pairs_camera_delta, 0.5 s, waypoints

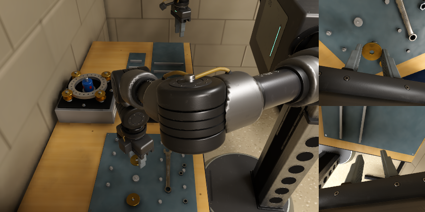R 97 -355 1214, 0 73 68, -41 -62 67, 36. L -69 161 769, -1 73 68, 68 50 -53, 39. Base. Camera 727, 0 -73 -68

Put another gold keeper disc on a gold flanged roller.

R: position x=+0 y=+0 z=+1 | L: position x=+58 y=-125 z=+127 rotation rx=+0.0 ry=+0.1 rz=-0.1 grip=-38
